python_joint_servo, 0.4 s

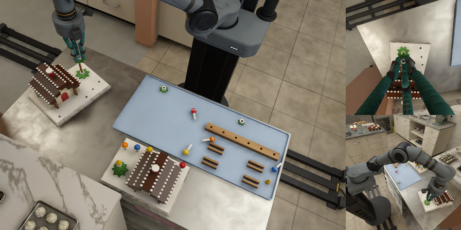R joints 16 39 48 63 -23 82 -108, 475 -428 132, 0 1 -100, -48 88 0, 16. Torso joints 754. Base. Camera 1061 177 1008, -50 -16 -85, -43 90 8
arm.servo_j([0.283, 0.688, 0.834, 1.104, -0.403, 1.430, -1.885])
arm.gripper.move(0.016)
torso.move(0.754)
base.move(0.000, 0.000, 0.000)

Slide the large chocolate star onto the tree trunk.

arm.servo_j([0.273, 0.707, 0.861, 1.114, -0.379, 1.369, -1.873])
arm.gripper.move(0.014)
